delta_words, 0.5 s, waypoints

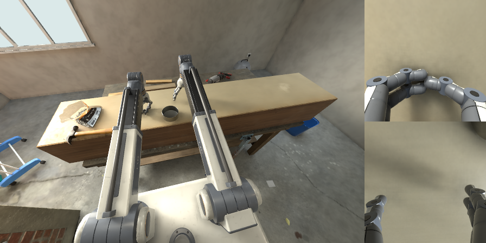R 15 563 666, 0 100 0, -98 0 -21, 126, tips 0 -75 146, 12 74 147, -12 74 147. L -236 595 551, 0 100 0, 53 0 85, 0, tips 0 7 129, 12 -5 130, -12 -5 130. Camera 844, 0 79 62, 100 0 0

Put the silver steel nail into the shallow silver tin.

R right 0 L up 11t500498499i500502499m500502499
